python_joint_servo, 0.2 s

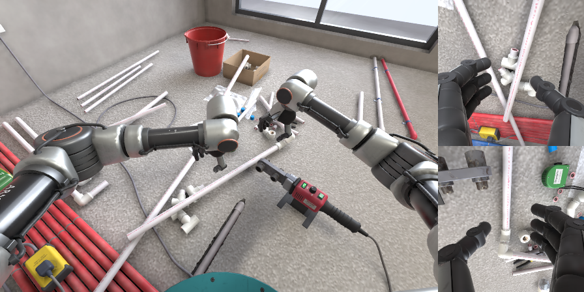R joints 57 35 -56 86 65 -89 2, 686 -271 198, 12 17 -98, 77 61 20, 56, tips 0 -38 145, 23 36 147, 0 36 147, -23 36 147. L joints 72 7 -90 96 65 -100 126, 557 -10 204, 12 17 -98, -77 -60 -20, 55, tips 0 37 145, 23 -36 146, 0 -36 146, -23 -36 146. Torso joints 30. Base. Head -5 48. Camera 128 -7 758, 67 -6 -74, -9 -100 0
right.servo_j([0.992, 0.606, -0.979, 1.496, 1.131, -1.548, 0.033])
right.gripper.move(0.056)
right.move_thumb(0.000, -0.038, 0.145)
right.move_index(0.023, 0.036, 0.147)
right.move_middle(0.000, 0.036, 0.147)
right.move_ring(-0.023, 0.036, 0.147)
left.servo_j([1.263, 0.127, -1.565, 1.669, 1.142, -1.738, 2.202])
left.gripper.move(0.055)
left.move_thumb(0.000, 0.037, 0.145)
left.move_index(0.023, -0.036, 0.146)
left.move_middle(0.000, -0.036, 0.146)
left.move_ring(-0.023, -0.036, 0.146)
torso.move(0.030)
base.move(0.000, 0.000, 0.000)
head.move(-0.089, 0.838)

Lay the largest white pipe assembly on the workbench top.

right.servo_j([0.973, 0.619, -0.968, 1.440, 1.118, -1.498, 0.020])
right.move_thumb(0.000, -0.037, 0.145)
left.servo_j([1.254, 0.036, -1.597, 1.584, 1.108, -1.706, 2.164])
left.gripper.move(0.056)
left.move_thumb(0.000, 0.038, 0.145)
torso.move(0.031)
